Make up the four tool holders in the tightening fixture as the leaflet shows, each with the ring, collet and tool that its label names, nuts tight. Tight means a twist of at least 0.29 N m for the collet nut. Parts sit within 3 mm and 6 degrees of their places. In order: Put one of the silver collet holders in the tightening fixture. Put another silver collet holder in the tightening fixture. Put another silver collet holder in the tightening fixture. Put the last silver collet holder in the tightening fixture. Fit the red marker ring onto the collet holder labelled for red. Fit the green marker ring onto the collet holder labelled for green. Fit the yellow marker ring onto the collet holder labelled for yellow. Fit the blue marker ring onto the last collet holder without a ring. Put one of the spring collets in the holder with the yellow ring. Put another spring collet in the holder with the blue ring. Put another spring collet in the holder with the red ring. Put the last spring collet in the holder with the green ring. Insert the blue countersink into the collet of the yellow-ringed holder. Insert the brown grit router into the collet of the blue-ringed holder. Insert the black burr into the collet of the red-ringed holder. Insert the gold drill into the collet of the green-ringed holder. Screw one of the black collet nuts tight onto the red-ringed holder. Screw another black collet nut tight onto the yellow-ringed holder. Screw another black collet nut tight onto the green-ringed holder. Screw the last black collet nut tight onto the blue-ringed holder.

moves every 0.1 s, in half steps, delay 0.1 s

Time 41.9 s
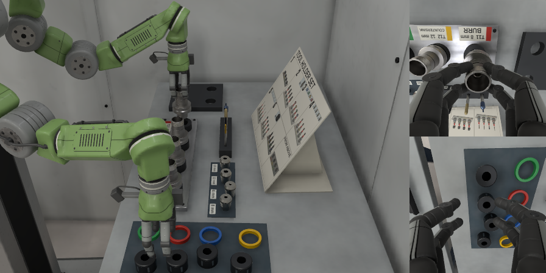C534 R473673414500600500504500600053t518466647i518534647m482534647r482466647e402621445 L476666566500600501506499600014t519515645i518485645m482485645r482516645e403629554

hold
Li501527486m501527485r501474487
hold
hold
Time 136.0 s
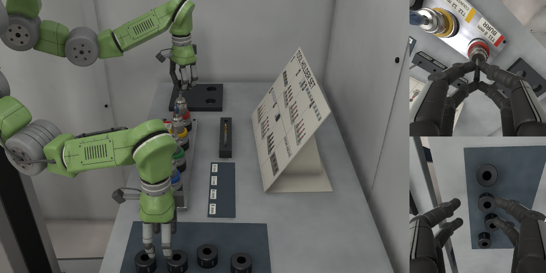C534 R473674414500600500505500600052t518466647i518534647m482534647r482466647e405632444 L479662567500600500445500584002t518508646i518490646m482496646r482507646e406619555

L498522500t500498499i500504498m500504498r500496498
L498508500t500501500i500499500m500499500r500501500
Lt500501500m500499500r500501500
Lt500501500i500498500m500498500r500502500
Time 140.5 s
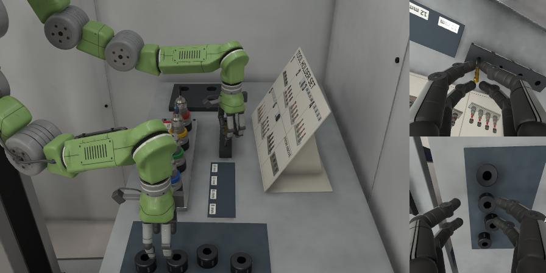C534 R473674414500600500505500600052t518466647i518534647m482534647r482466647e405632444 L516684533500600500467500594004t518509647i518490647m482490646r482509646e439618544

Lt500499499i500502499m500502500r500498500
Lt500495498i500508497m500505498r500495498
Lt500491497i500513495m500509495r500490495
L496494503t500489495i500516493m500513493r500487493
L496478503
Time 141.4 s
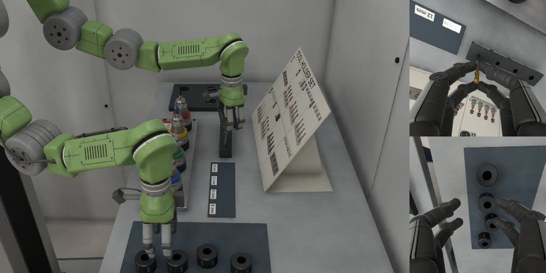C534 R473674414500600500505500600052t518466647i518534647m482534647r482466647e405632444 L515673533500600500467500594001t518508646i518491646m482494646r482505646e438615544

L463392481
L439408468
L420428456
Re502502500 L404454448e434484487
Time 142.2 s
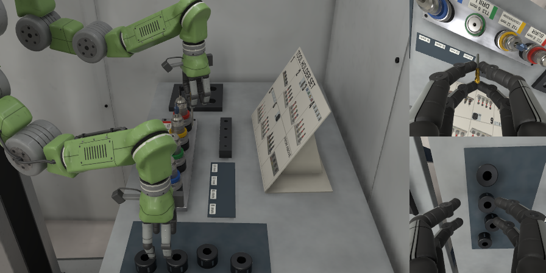C534 R473674414500600500505500600052t518466647i518534647m482534647r482466647e405632444 L488648518501600500467501594001t518508647i518491646m482494646r482505646e418610540

L450512474
L472510488
hold
Le500480500
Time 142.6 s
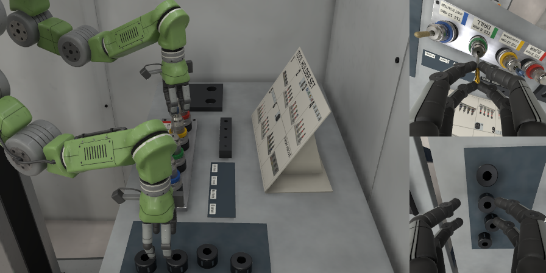C534 R473674414500600500505500600052t518466647i518534647m482534647r482466647e405632444 L477649512501600500468500595001t518508647i518491646m482494646r482505646e409612540

Re500502500 L498500502500500502500e498482500
hold
hold
L496506503
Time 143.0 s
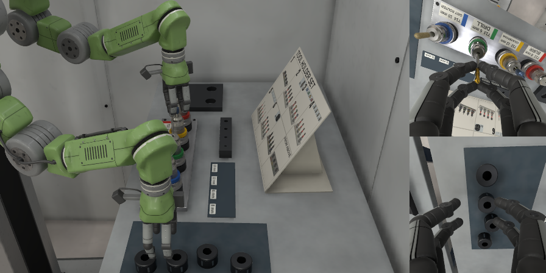C534 R473674414500600500505500600052t518466647i518534647m482534647r482466647e405632444 L477649512500600500468500595001t518508647i518491646m482494646r482505646e409610540

L496512503
L498514502
L498512502
L498508502
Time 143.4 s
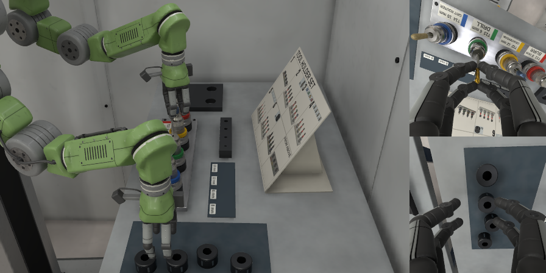C534 R473674414500600500505500600052t518466647i518534647m482534647r482466647e405632444 L477651512500600500468500595001t518508647i518491646m482494646r482505646e409612540

hold
hold
L496514501
L496530501
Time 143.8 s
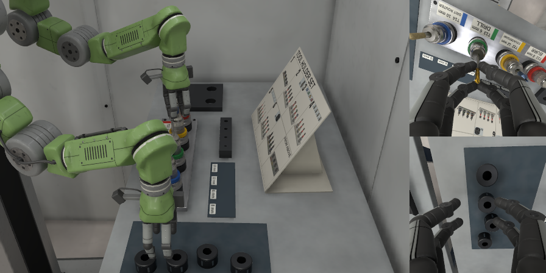C534 R473674414500600500505500600052t518466647i518534647m482534647r482466647e405632444 L477652512500600500468500595001t518508647i518491646m482494646r482505646e409612540

L498540502
L498544502
L498542502
L498536500t500492497i500511496m500509496r500491496
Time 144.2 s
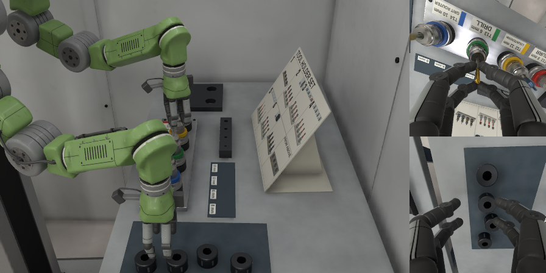C534 R473674414500600500505500600052t518466647i518534647m482534647r482466647e405632444 L477660512500600500468500595001t518508647i518491646m482494646r482505646e408617541

L498522502t500497499i500504499m500503499r500497499
Lt500501500i500499500m500499500r500501500
Lt500501500m500499500r500501500
Lt500502500i500498500m500498500r500502500
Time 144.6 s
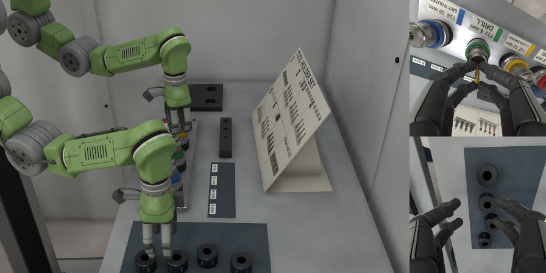C534 R473674414500600500505500600052t518466647i518534647m482534647r482466647e405632444 L477665512500600500468500595003t518509647i518490647m482493646r482506646e408620541

L498502500t500502500i500498500m500498500r500502500
Lt500506500i500494500m500494500r500506500
Lt500509499i500492499m500490500r500510500
Lr500509500
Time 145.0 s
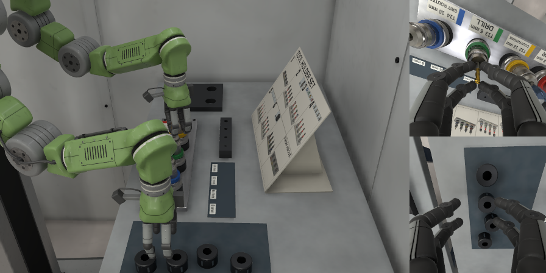C534 R473674414500600500505500600052t518466647i518534647m482534647r482466647e405632444 L477666512500600500468500595009t518512647i518487647m482490646r482509646e408621541

Lt500504500i500496500
R500498502500496500500 L496498503r500503500
R510502503500484500500 L496496503
R523508503500466500500 L498492502t500503500i500497500m500496500r500505500
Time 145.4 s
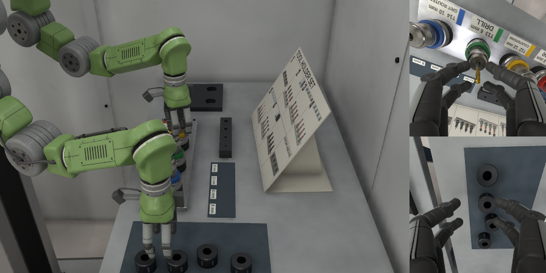C534 R473674414500600500502500600052t518466647i518534647m482534647r482466647e406632443 L477666512500600500468500595023t518519647i518481647m482482646r482518646e407621541

R539516505500442500500 L498478500t500509500i500491500m500490501r500510501
R555520507500422500500 L500458502t500514500i500486500m500485501r500515501
R566522507500408498500 L500434502r500512500
R570524507500400498500 L499420508
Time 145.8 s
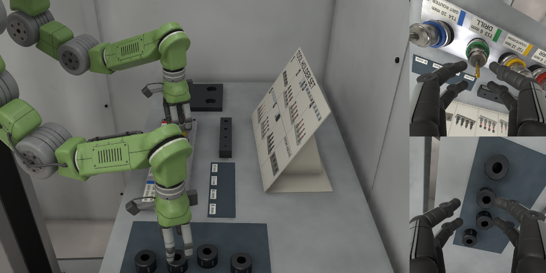C534 R481677415499600501465499594052t518466647i518534647m482534647r482466647e412633442 L477661512500600500468500595038t518528647i518473647m482474647r482527647e408618541

R572526507500396498500 L504426528500502500500
R572526507500394498500 L511444555500506500500
R572524509499394496500 L520468586500508500500
R572524509499398496500e532488496 L524488608500510502500e514494526
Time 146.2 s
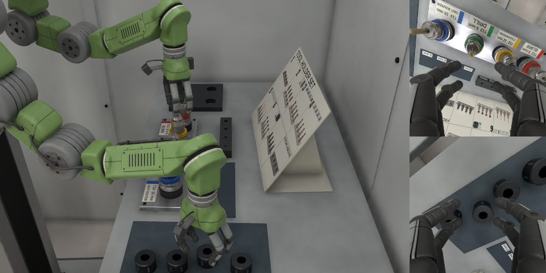C534 R497683415498600501411498545052t518466647i518534647m482534647r482466647e425631439 L479647517501600500470500595051t518534647i518466647m482467647r482534646e409609542

R568522509499404496500e558474494 L524508620500510502500
R560520508498416498500 L522516620502510500500
R537508503497448496500 L517520613502510500500
R510502503499480496500 L513524601502508500500
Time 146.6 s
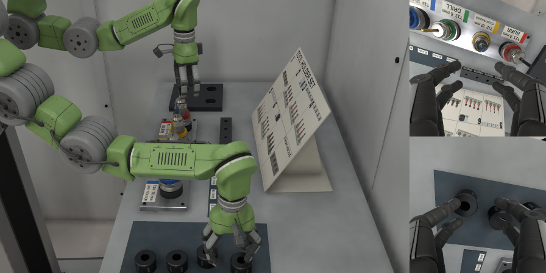C534 R511688417499600500402499478052t518466647i518534647m482534647r482466647e437625437 L484647541500600499477501597051t518534647i518466647m482467647r482534646e411609549

R498498500 L505518570502506498500
L500508530
hold
R498498500500500500500
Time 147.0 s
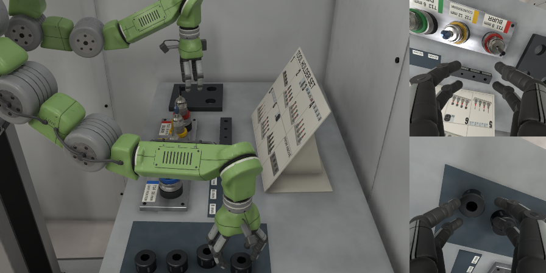C534 R513689417500600500405500469052t518466647i518534647m482534647r482466647e438625437 L486651556500600499481501598051t518534647i518466647m482467647r482534646e412611553

L498500500
hold
hold
hold
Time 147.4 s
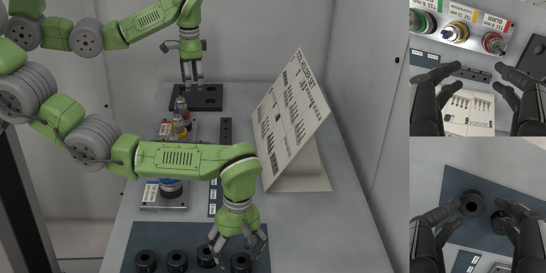C534 R513689417500600500405500469052t518466647i518534647m482534647r482466647e438625437 L486651556501600500481500598051t518534647i518466647m482467647r482534646e412611552

hold
R498498500500514500500 L502502516500502502500
R500500500500528500500 L509508537
R502500502500548500500 L516518562500504500500
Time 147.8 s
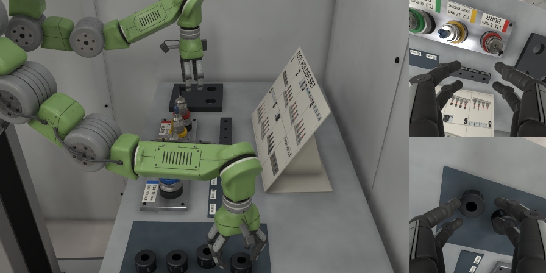C534 R513689417500600500403500476052t518466647i518534647m482534647r482466647e438625437 L487651558500600500482500598051t518534647i518466647m482467647r482534646e412611553

R502500502500564500500 L520524586500508500500
R504500503500580500500 L518528605500510500500
R504500503500588500500 L515530613500510498500
R502500502500592500500 L508532618502510498500
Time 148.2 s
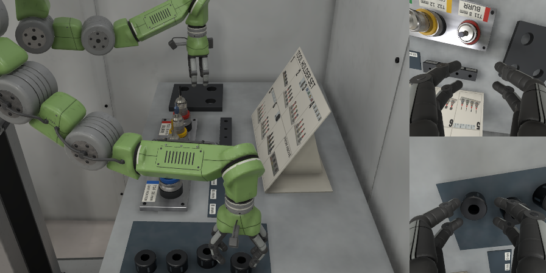C534 R514689417500600500403500525052t518466647i518534647m482534647r482466647e439624437 L491657577499600500487500599051t518534647i518466647m482466647r482534646e418612558

R502500500500592500500 L502532619502510498500
R502498500500586500500 L494532618502510498500
R502498502500576500500 L488532619502510498500
R500500502500558500500 L479532618502510500500
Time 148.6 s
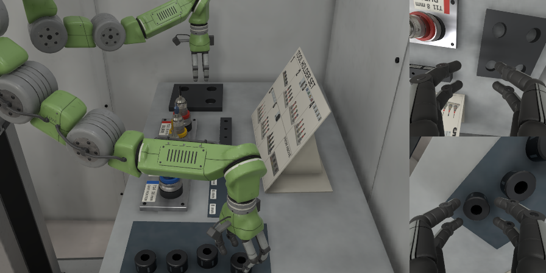C534 R515690417500600500443500582052t518466647i518534647m482534647r482466647e441622437 L491665604499600499496501600051t518534647i518466647m482466647r482534646e423613571

R500500502500540500500 L473530615502510500500e507494552
R500498500500520500500 L470528607502508498500e502492548
L468526595502508498500
L471520570
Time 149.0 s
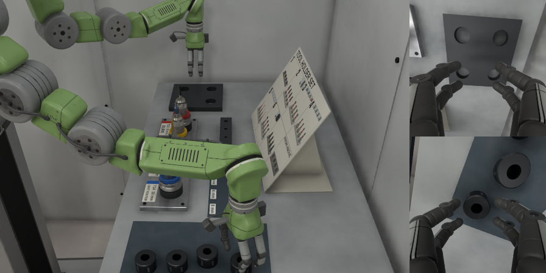C534 R516690418500600500459500591052t518466647i518534647m482534647r482466647e441621437 L487671625499600499501501600051t518534647i518466647m482466647r482534646e424612579

R496500499500500500500 L478512547502504500500
L485506524
hold
R498498498
